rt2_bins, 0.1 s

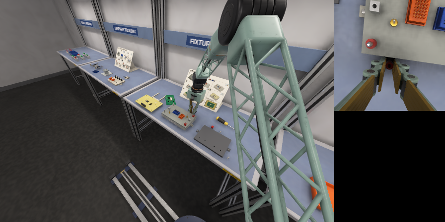R 816 359 889, 0 0 -100, 26 97 0, 17. Camera 55 246 1590, 66 32 -68, 43 -90 0

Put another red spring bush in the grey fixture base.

0 128 128 133 128 128 128 242
